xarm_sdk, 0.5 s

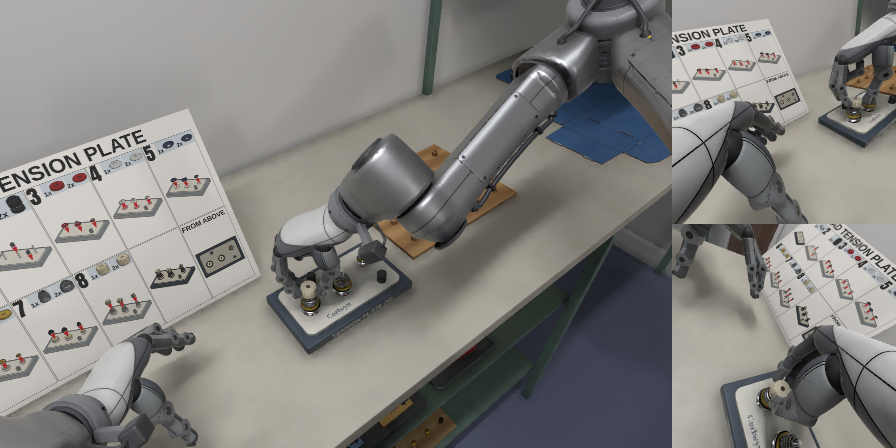R 546 -81 80, 0 1 -100, 81 59 0, 18, tips 16 33 134, 26 66 136, 7 68 136, -11 46 60. L 532 128 78, -6 -46 -89, -91 40 -15, 104, tips 9 10 133, 25 -112 135, 6 -113 135, -11 -113 131. Base. Camera 189 160 601, 56 -47 -68, -67 -74 -4
right.set_servo_cartesian([546.1, -81.0, 79.9, 179.9, -0.5, 126.4])
right.set_gripper_position(147)
right.move_thumb(15.7, 32.8, 133.8)
right.move_index(25.8, 65.9, 135.5)
right.move_middle(7.3, 67.8, 135.8)
right.move_ring(-11.3, 46.4, 60.1)
left.set_servo_cartesian([532.3, 127.9, 77.9, -170.7, -25.8, -117.9])
left.set_gripper_position(850)
left.move_thumb(8.8, 9.9, 133.1)
left.move_index(24.9, -112.5, 134.8)
left.move_middle(6.5, -112.6, 135.3)
left.move_ring(-11.4, -113.3, 131.3)
base.move(0.0, 0.0, 0.0)

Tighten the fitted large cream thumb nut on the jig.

right.set_servo_cartesian([546.4, -82.0, 78.9, 179.9, 0.2, 96.2])
right.set_gripper_position(23)
right.move_thumb(12.7, 37.8, 131.8)
right.move_index(24.5, 61.5, 134.3)
right.move_middle(6.7, 61.0, 133.2)
right.move_ring(-11.2, 46.4, 60.0)
left.set_servo_cartesian([532.1, 127.6, 78.1, -170.7, -25.8, -117.9])
base.move(-0.1, -0.1, 0.0)
